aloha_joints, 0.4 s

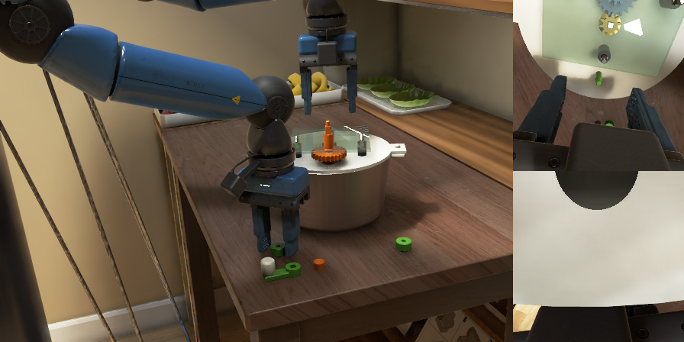R joints -5 -11 81 0 -70 -43, 330 -192 19, 0 0 -100, 74 -67 0, 36. L joints -32 19 75 0 -94 -81, 483 -33 179, 0 -1 -100, -92 38 0, 65. Torso joints 845. Base. Camera 129 -961 447, 21 91 -36, 96 -25 -8
[-0.550, 0.333, 1.303, 0.006, -1.635, -1.412, 0.69, -0.094, -0.197, 1.419, -0.001, -1.223, -0.742, 0.38, 0.845, 0.000, 0.000, 0.000]

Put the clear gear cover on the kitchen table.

[-0.550, 0.333, 1.304, 0.006, -1.635, -1.412, 0.69, -0.094, -0.240, 1.599, -0.001, -1.359, -0.793, 0.69, 0.845, 0.000, 0.000, 0.000]
